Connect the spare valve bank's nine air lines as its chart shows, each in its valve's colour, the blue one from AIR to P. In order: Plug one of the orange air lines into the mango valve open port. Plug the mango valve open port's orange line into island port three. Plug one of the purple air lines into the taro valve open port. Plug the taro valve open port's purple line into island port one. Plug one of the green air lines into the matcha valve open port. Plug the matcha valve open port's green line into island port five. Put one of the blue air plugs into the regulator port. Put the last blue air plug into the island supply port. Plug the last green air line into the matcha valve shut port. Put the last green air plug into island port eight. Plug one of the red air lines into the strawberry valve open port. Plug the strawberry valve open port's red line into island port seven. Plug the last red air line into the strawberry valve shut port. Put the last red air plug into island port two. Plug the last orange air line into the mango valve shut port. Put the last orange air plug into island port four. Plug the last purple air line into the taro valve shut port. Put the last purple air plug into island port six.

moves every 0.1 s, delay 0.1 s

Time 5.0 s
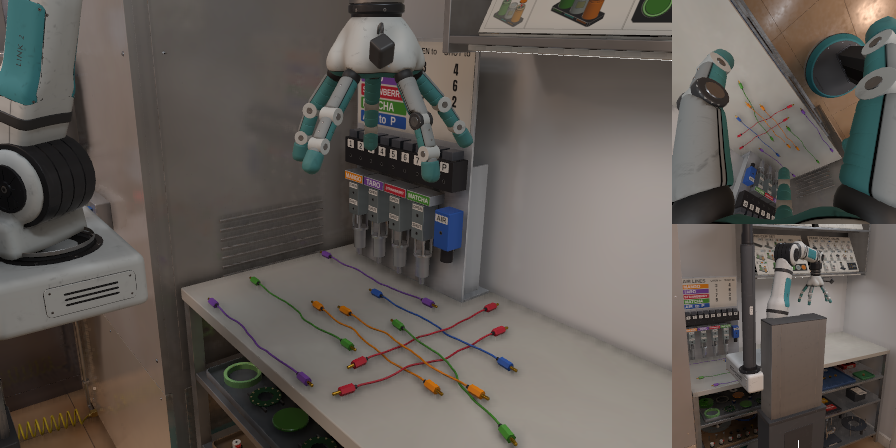C519 R516538418501600500442501581158t500410647i610464631m553573647r447573647l390464631e420469452

hold
R499508510500504500500t500502500m499498500r501498500
R499517522500508501500t500505500m497496500r503496500
R498525535500512502500t500508500m495493500r505493500
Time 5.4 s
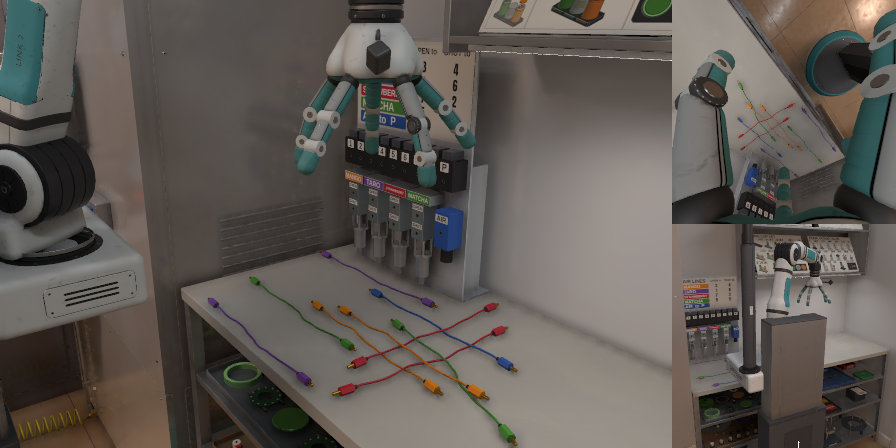C519 R516540421500600500445500584158t500412647i612463629m552571647r448571647l388463629e419469453

R498532543500516502500t500510500m494492500r506492500
R498535547499517501500t500510500m494492500r506492500
R498536547499517501500t500508500m494492500r506492500
R498536547499517502500t500506500m494492500r506492500
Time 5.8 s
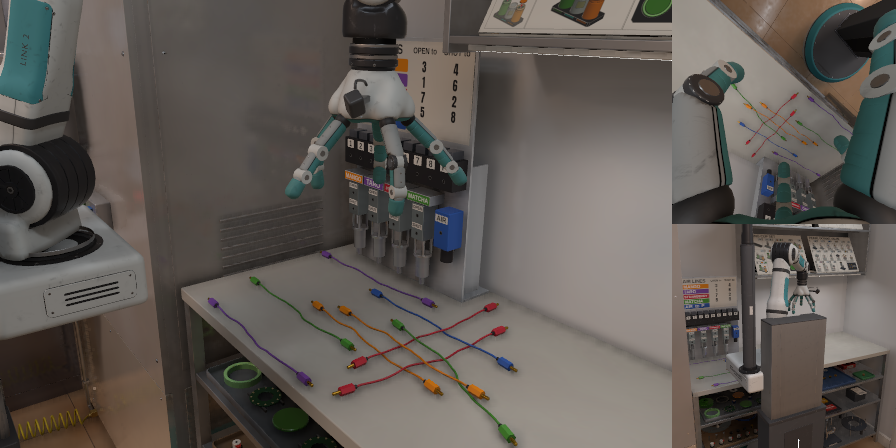C519 R515555440498600499466500594136t500424647i612463629m545561647r455561647l388463629e419469456

R498536546499516502500t500505500m494491500r506491500
R498536546499516501500t500506500m494491500r506491500
R498535547499517500500t500507500m494491500r506491500
R498535547499517500500t500508500m493491500r507491500
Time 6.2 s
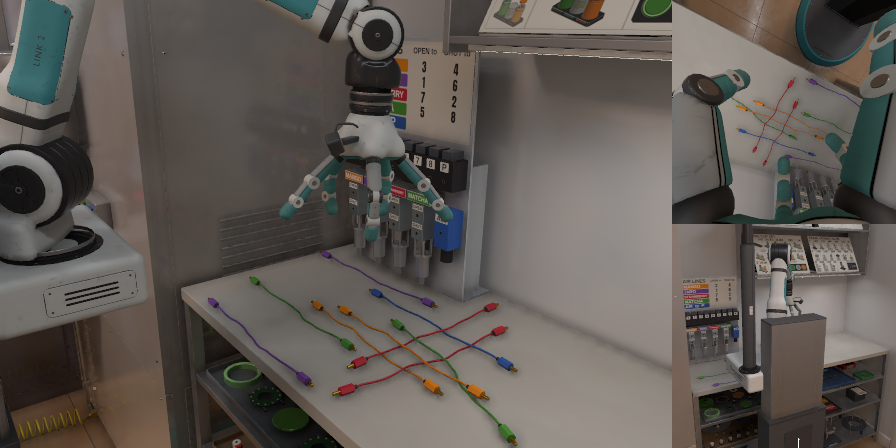C519 R514571461495600497491502600114t500432647i612463629m537551647r463551647l388463629e423470460

R498536546499516500500t500508500m493491500r507491500
R497536546499516500500t500508500m493491500r507491500
R497535547499516500500t500508500m493491499r507491499
R498535546499517499500t500508499m493491494r507491494
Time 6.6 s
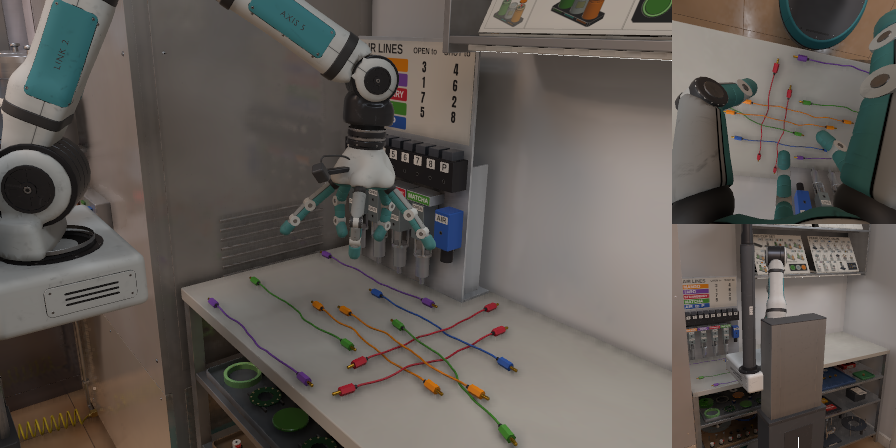C519 R513587482493600496516505599089t500442647i612463629m529540647r471540647l388463629e430473465

R498536546499517498500t500509500m493491491r507491491
R498535546500517498500t500510500m494491489r506491489
R498535546500517498500t500510496m494492491r506492491
R498535546500518498500t500511492m494492494r506492494
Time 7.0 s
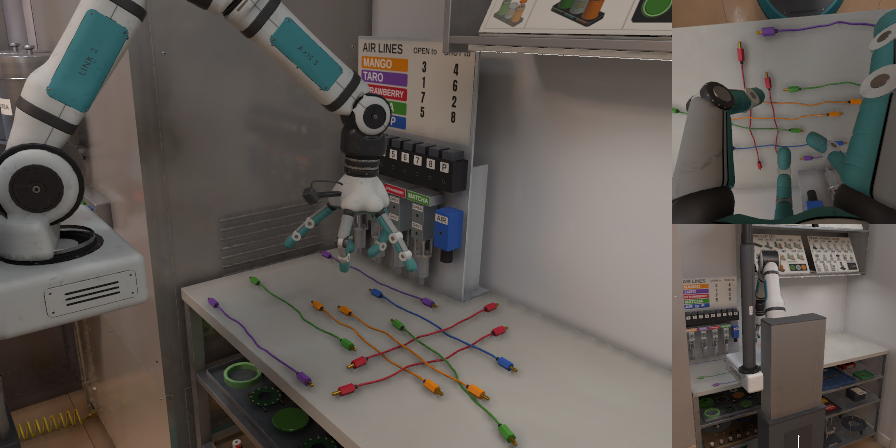C519 R513603503494600496541507591061t500454647i612463629m520528636r480528636l388463629e440478475

R498536546501518497500t500511489m494491498r506491498
R498535546501518497500t500510490m497495499r503495499
R498534545501518497500t500510494m497496500r503496500
R498532540502517497500t500508497
